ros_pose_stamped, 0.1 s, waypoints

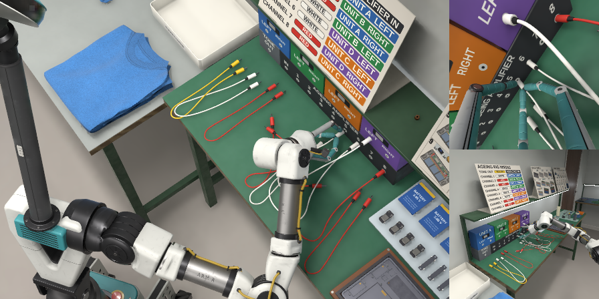R 614 -619 33, 65 -41 -63, -54 34 -77, 13, tips 0 -24 199, 7 2 197, -6 1 197. Base. Camera -341 -786 1829, 41 22 -89, 33 -94 -9
pose: {position: {x: 0.6136, y: -0.6188, z: 0.0327}, orientation: {x: -0.438, y: 0.791, z: -0.375, w: 0.205}}
gripper: {position: 0.0127}
thumb: {thumb_x: 0.0000, thumb_y: -0.0244, thumb_z: 0.1995}
index: {index_x: 0.0072, index_y: 0.0024, index_z: 0.1975}
middle: {middle_x: -0.0064, middle_y: 0.0006, middle_z: 0.1969}
base: {forward: 0.0000, left: 0.0000, turn_left: 0.000}

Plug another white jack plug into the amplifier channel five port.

pose: {position: {x: 0.6140, y: -0.6205, z: 0.0320}, orientation: {x: -0.437, y: 0.791, z: -0.376, w: 0.205}}
gripper: {position: 0.0154}
index: {index_x: -0.0082, index_y: -0.0010, index_z: 0.1916}
middle: {middle_x: 0.0104, middle_y: -0.0019, middle_z: 0.1909}
base: {forward: 0.0000, left: 0.0004, turn_left: 0.000}
